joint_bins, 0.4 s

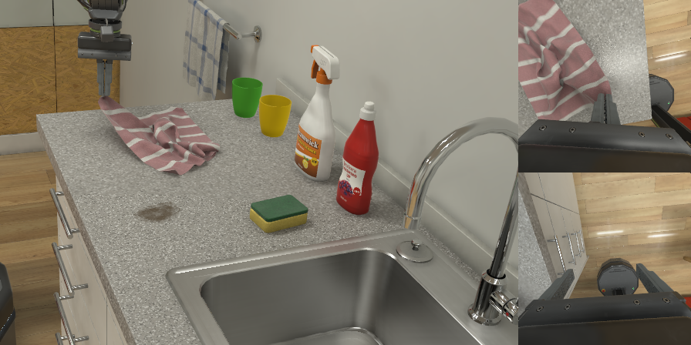R joints 69 -22 34 0 -99 34, 611 114 1051, 0 0 -100, 0 -100 0, 110. L joints 10 51 107 55 -105 0, 441 439 1019, 7 -3 -100, -29 -96 1, 2. Torso joints 854. Camera 1968 67 1643, -79 40 -46, 41 91 9

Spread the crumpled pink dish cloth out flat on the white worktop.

129 128 127 128 129 128 255 108 94 150 93 118 102 2 128
